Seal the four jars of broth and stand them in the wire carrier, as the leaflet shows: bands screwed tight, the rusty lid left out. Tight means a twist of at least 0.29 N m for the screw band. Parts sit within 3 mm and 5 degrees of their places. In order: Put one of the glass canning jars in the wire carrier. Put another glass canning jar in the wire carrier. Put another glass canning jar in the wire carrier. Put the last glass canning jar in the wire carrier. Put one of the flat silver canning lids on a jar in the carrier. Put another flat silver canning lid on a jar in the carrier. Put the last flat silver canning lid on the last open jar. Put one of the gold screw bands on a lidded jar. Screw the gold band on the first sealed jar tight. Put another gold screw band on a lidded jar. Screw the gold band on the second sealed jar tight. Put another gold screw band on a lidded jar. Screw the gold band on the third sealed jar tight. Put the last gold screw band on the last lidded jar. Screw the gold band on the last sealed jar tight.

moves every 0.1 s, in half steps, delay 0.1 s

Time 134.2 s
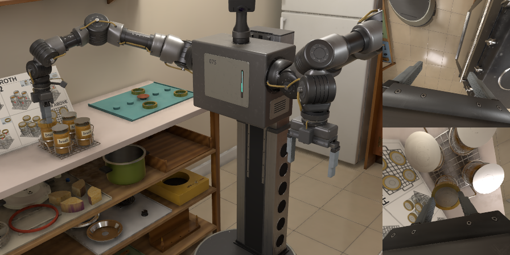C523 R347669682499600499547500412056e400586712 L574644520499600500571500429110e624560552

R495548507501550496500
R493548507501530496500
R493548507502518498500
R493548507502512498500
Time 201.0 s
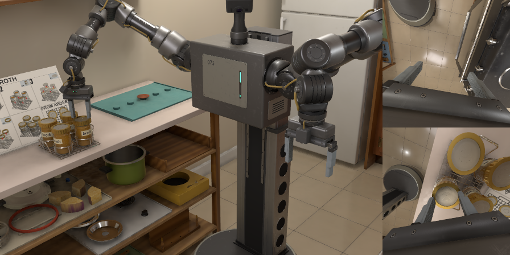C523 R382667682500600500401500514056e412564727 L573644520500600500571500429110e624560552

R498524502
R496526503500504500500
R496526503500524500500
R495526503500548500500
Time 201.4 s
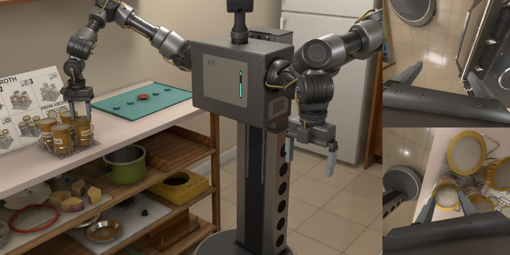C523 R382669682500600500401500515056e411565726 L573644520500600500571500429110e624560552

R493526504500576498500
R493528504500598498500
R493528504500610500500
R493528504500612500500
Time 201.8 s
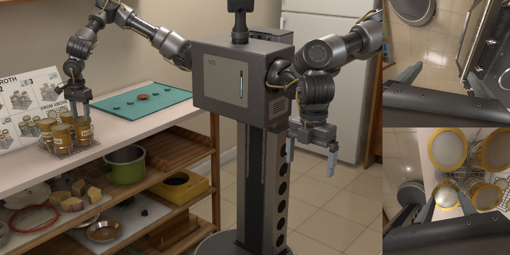C523 R382669682500600500418500557056e410567728 L573644520500600500571500429110e624560552

R493528506500612498500
R493528506500612498500
R493528506500612500500
R493528506500612500500
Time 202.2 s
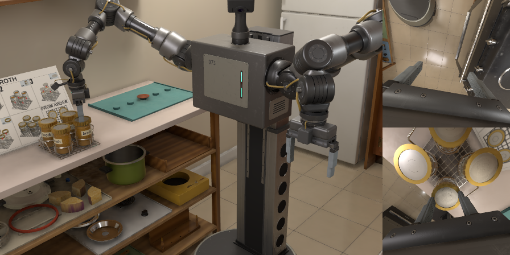C523 R382669682500600500480500598056e409570730 L573644520500600500571500429110e624560552

R493528506500612498500e487534515
R493530507500612498500
R493534507500612500500
R493538507500612500500
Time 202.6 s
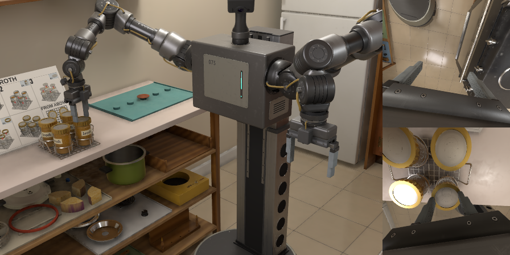C523 R382669682500600500554500584056e407573732 L574644520500600500571500429110e624560552

R493540507500612500500
R493544507500612500500
R493546507500612500500
R493548507500612500500
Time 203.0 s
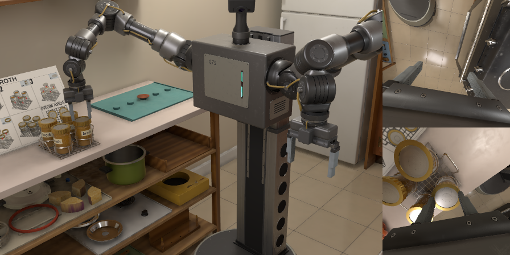C523 R382669683500600500597500525056e407576733 L574644520499600500571500429110e624560552

R493548507500614500500
R493546507500612500500e487536509
R493546507502612498500e487536509
R493548507502608498500
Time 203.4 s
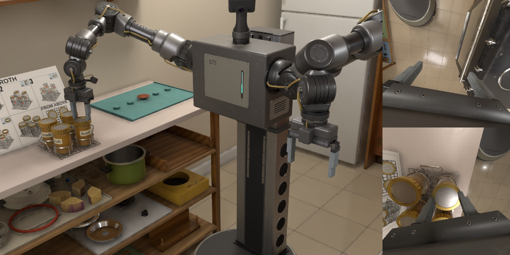C523 R382669683499600499587500451056e406579735 L574644520499600500571500429110e624560552

R495548507502594498500
R495548507502576498500
R493548507502550498500
R493548507502530498500
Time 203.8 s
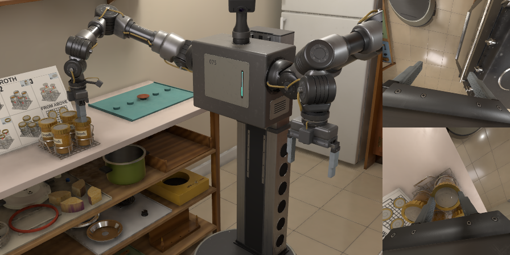C523 R382669682499600500541500409056e405580735 L574644520499600500571501429110e624560552

R493548507502518498500
R493548507502512498500
R493548507502508498500
hold
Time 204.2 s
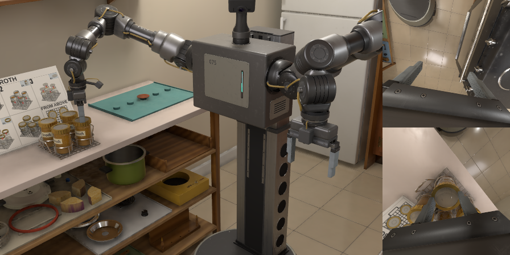C523 R382669682499600500528500404056e405581735 L574644520499600500571500429110e624560552

hold
R495536505
R499524504
R500516502
R500510502
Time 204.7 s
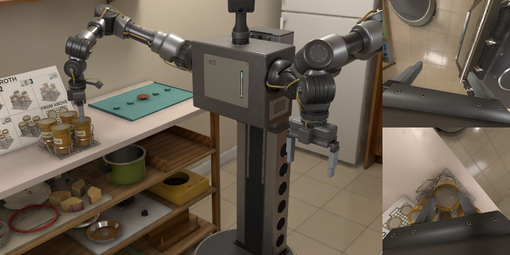C523 R382669682499600500527500404056e405580735 L573644520500600500571500429110e624560552

hold
hold
R500504502
R500494502
R500478502e510476498
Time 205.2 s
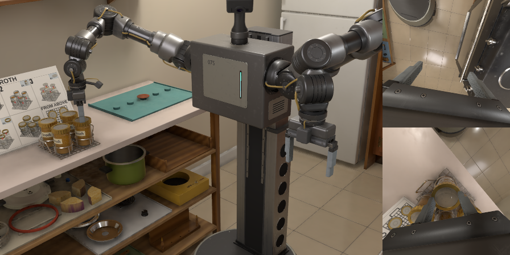C523 R382669682500600500526500403056e406580736 L573644520500600500571500429110e624560552

R504462501500500500503e515466501
R513456505500492500500
R521460512500482500512
R521474514500466500500e516478519
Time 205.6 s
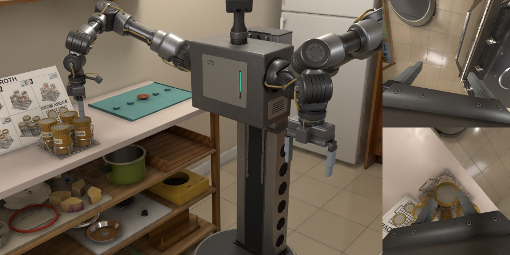C523 R383663683500600500528500404059e408575736 L573644520500600500571500429110e624560552

R519486512500450500507e517476513
R518492510500442500500e514480509
R518492510500440500506
R516492509500440500500
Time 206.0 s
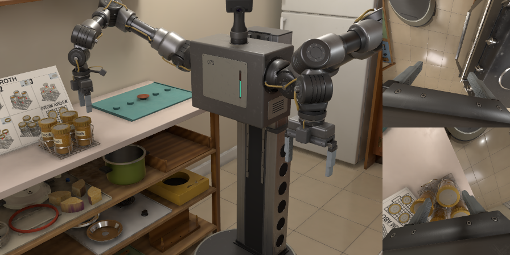C523 R388659686500600500555500417075e411571740 L573644520500600500571500429110e624560552

R517496511502440500506
R514496509502442500500
R514496509500440500500
R514496509500440500500
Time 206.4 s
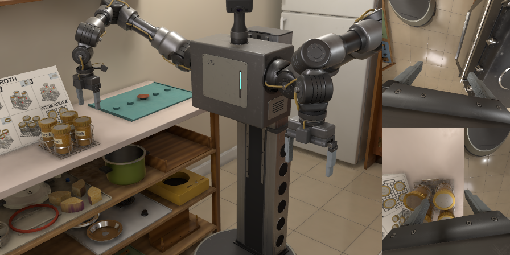C523 R391658687500600500584500446087e413569742 L573644520500600500571500429110e624560552

R514496509500440500500
R514496509500440500500
R514496509500440500504
R517496511502440500500e511486506
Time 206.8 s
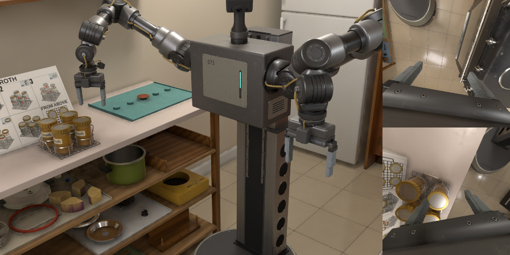C523 R394657689499600500599500485087e415569745 L573644520500600500571500429110e624560552

R517496511502440500500e515480505
R518496510500440500500e514484509
R518494510500442498500e511494514
R518494510500448500500
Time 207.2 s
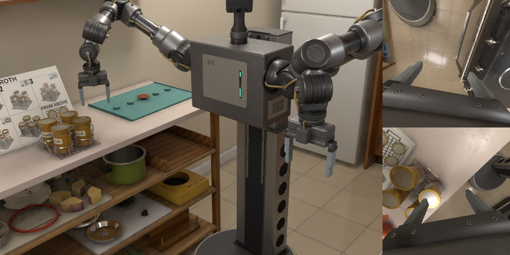C523 R397656691500600500596500527091e417566746 L573644520500600500571500429110e624560552

R515498511500458500500
R509498506500474500500
R505500503500490500503
hold
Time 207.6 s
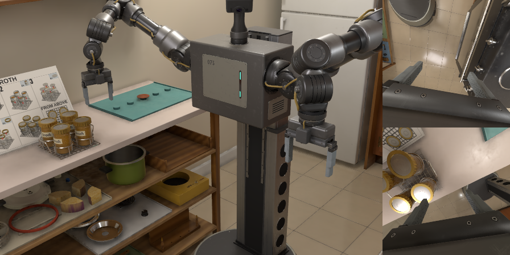C523 R400655693500600500584500554091e419566749 L573644520500600500571500429110e624560552

R500500500500500500497
hold
hold
hold
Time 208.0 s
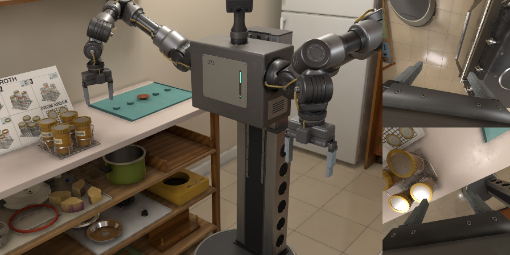C523 R400655693500600500584500555088e419566749 L573644520500600500571500429110e624560552

hold
hold
hold
hold
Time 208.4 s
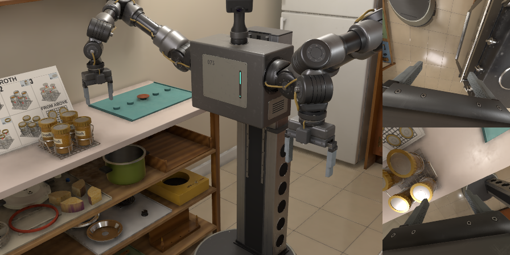C523 R400655693500600500584500554088e419566749 L573644520500600500571500429110e624560552

hold
hold
hold
hold
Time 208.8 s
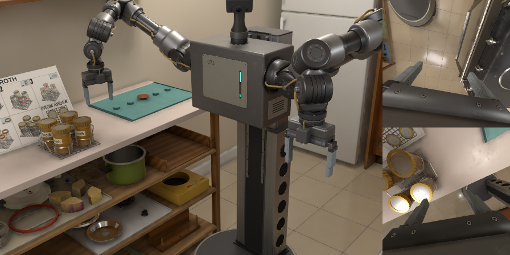C523 R400655693500600500584500554088e419566749 L573644520500600500571500429110e624560552

done
